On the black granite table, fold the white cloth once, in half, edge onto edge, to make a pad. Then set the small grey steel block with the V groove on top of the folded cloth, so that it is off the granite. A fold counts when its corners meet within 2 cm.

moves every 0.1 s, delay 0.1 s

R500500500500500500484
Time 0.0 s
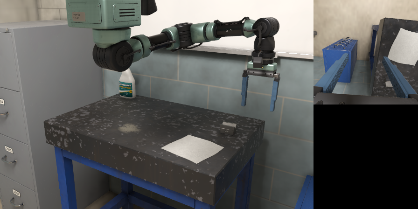C518 R582583484500600500417500556080e525530532

R495504504500501500500
R486511511500502500500
R478519518500503500500
R472524522500504500500
R470527523500504500500e471513526
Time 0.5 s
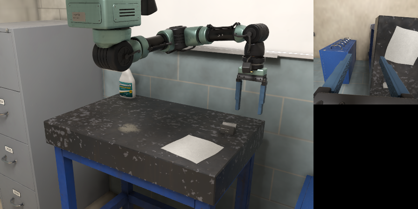C518 R573591491500600500419500559064e517535541

R471530523500504500500e470514524
R472531523500504501500e470515521
R472532522500504501500
R473534521500504500500
R476536519500504500500
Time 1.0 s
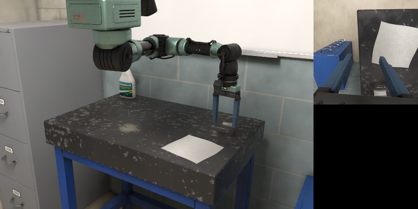C518 R559606503500600500424500565064e503542550

R479538516500504501500
R483539514500504500500e479514506
R487537510
R493531505500501500500
R497520502
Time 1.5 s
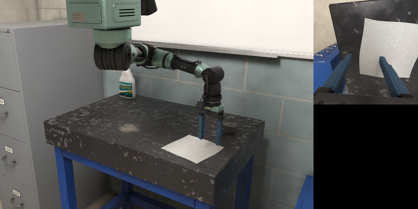C518 R549629510500600500428500569064e489553554

hold
R500501500
hold
hold
R500504500
R500511500
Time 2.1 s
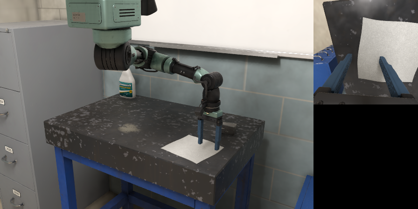C518 R549631510500600500428500569064e489554554

R500515500501501501500
R500515500
R500513500500500500500
R500509500
R499505500
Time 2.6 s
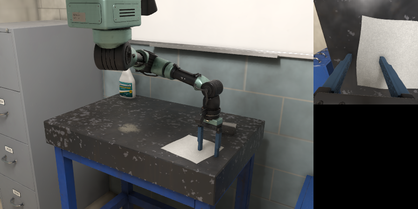C518 R549638510499600500428499570064e490558553

hold
hold
R500503500499500500492
hold
R500502499499500499492
hold
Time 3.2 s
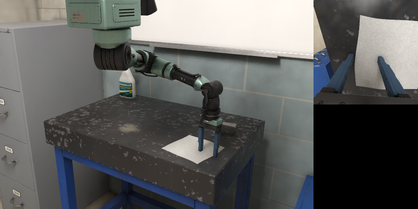C518 R549638511499600501428499570056e490558553

R500502499500500500492
hold
R500502499499500500492
hold
R501502499499500499492
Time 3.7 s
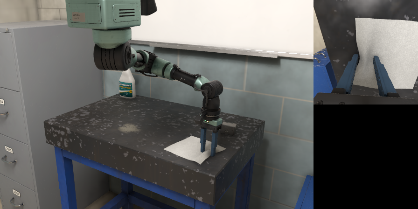C518 R549638510499600501428499570034e490558553

hold
R500502499500500500492
hold
R500502499499500500492
hold
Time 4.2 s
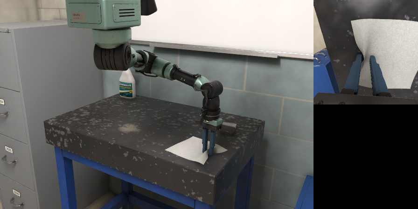C518 R549638510499600501428499570012e490558553

R500503500500500500496
hold
R500502500500500500497
hold
hold
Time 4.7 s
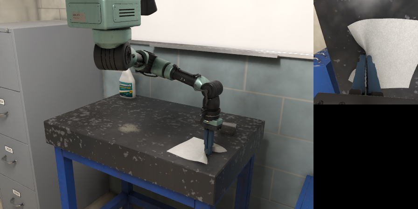C518 R549638510499600501428499570003e490558553

hold
R499496500497500497500
R498492500493500493500
R498490501490500490500
R498488502488500488500
R497487503487500487500
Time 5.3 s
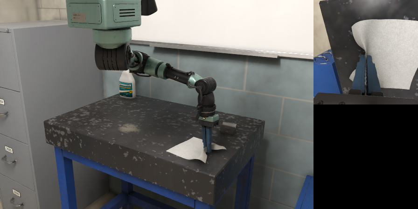C518 R548635511511599489429515569003e475560556

R496488504487500487500
R496489504487500487500e451508495
R495491505486500487500e453509491
R494493505486501486500
R493494507487500486500
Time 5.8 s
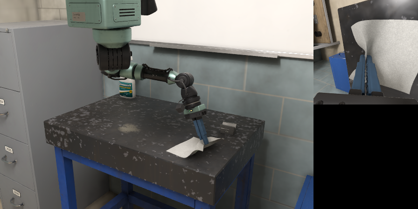C518 R546629513535587465438549561003e449565552

R492496508487500487500
R492498508487500487500
R491501508487500487500
R490504509487501487500
R491505509487501487500
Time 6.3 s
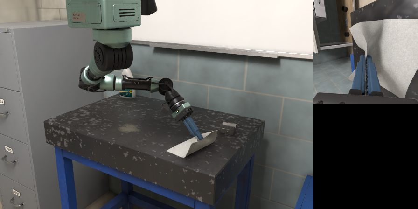C518 R541628517555564447454576545003e432577538

R491506509488500488500
R491508508490500489500
R492508507492500491500
R495506505494500494500
R496505504496501496500
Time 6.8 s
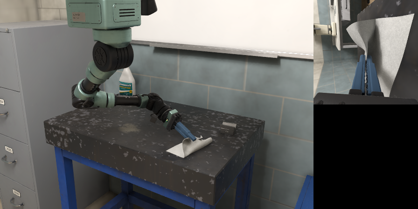C518 R537631522566540436471592528003e430588527

hold
hold
hold
hold
hold
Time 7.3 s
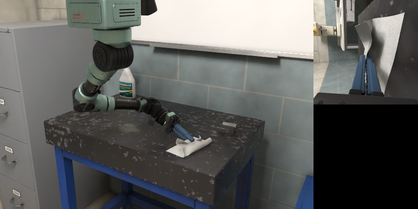C518 R536632523566537435474593526003e431589527

hold
hold
hold
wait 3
R500500500500500500522
hold
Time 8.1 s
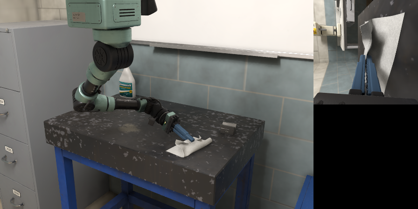C518 R536632523566537435474593526012e431589527

hold
hold
R498499502
R495497506500499501500
R491497510e495493503
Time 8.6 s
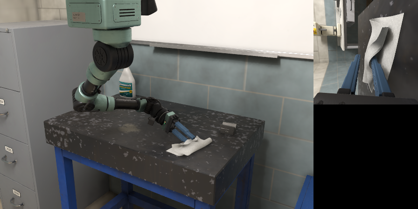C518 R535631524566537435473593526025e430588527

R487498513e495493503
R483498517e495494502
R480496520e494494502
R478495521e494493503
R479492521e494492503
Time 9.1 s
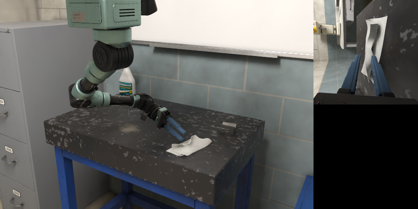C518 R525629534567538436473593526025e427585528

R482491520502500502500e493488505
R489490518506499507500
R497488516508498511500
R503486517509497513500
R508487516509497512500
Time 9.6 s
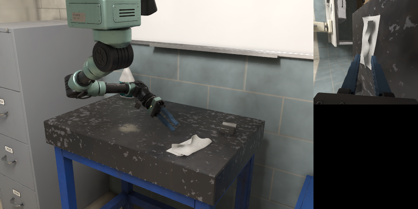C518 R520624543563551441461586533025e424577532

R510489513508497510500
R507492508506498507500
R503496503
hold
hold
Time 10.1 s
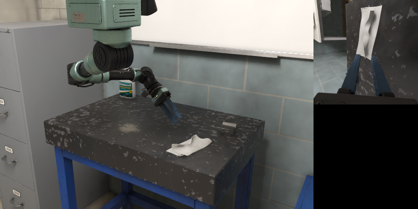C518 R524620547556565449449576540025e425567539

R502500497500495503530
R504500494500491506500e494489500
R505500493500488509500
R505500491500486510500
R506500490499485510500
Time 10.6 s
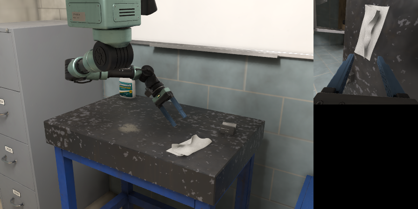C518 R526620544556572459434568530055e422561540

R506500490499485510500
R506500490500485510500
R505501490500485510500
R505501490500485510500e507477511
R505500490500485510500
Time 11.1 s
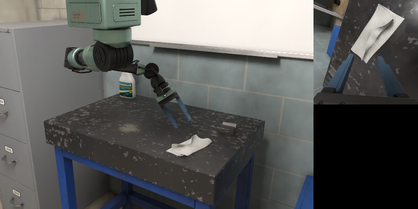C518 R529620539551582475416554508055e424550544

R505500490499485510500
R505501490499484510500
R505502490500484510500
R505502490500485510500
R505501490500485510500
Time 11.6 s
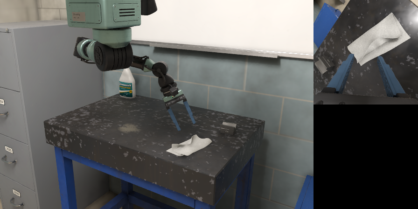C518 R532621533539591487409537483055e434544551

R504502489500484511500
R504503489499484511500e531498512
R504503489499485510500e532498510
R503503490500485510500e532498509
R504505489500485510500
